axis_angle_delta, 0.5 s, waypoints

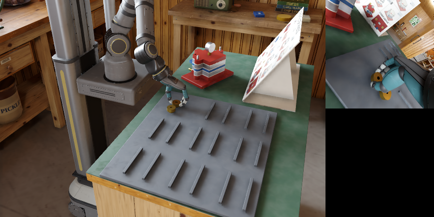R 388 -167 27, 0 0 -100, 99 16 0, 23, tips 13 21 104, 18 56 104, 3 57 105. Base. Camera 728 -1112 657, -32 77 -55, 92 38 -1

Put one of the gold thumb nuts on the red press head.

position: -0.1 -0.1 1.4; gripper: 0.8; thumb: 0.1 1.9 -0.6; index: -0.1 -1.0 -0.3; middle: 0.0 -0.8 -0.3
base: 0.0 0.0 0.0
